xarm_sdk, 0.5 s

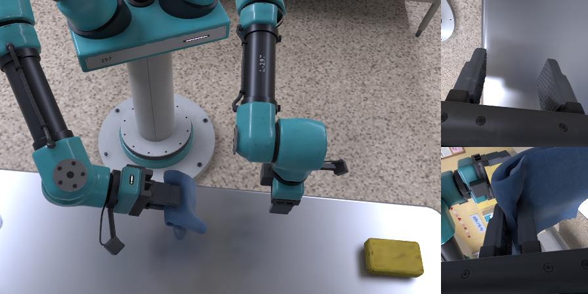R 762 -151 1037, 34 89 -31, -11 -29 -95, 11. L 806 61 993, 0 0 -100, 91 -42 0, 59. Camera 1102 -242 1795, -46 24 -85, 37 93 7
right.set_servo_cartesian([762.0, -151.0, 1036.5, -108.2, -0.1, -20.8])
right.set_gripper_position(96)
left.set_servo_cartesian([805.6, 60.8, 992.7, 180.0, 0.2, 65.0])
left.set_gripper_position(531)

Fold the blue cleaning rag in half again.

right.set_servo_cartesian([737.6, -149.5, 1038.7, -117.5, -0.1, -12.7])
right.set_gripper_position(74)
